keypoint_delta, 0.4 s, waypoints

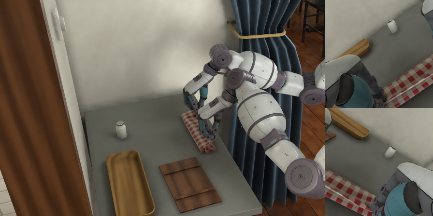R 62 999 1608, 0 100 0, -98 0 -19, 0, tips 21 49 154, 31 61 154, 6 60 154. L 105 1000 1421, 1 100 0, 98 0 20, 0, tips 21 -47 155, 30 -63 155, 6 -60 154. Base. Camera 1912, -4 52 85, 100 9 0

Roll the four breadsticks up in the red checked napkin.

R456484492500499500500499500t504534485i497480491m500491494 L457483491502500501502500501t505463484i498522490m500509495
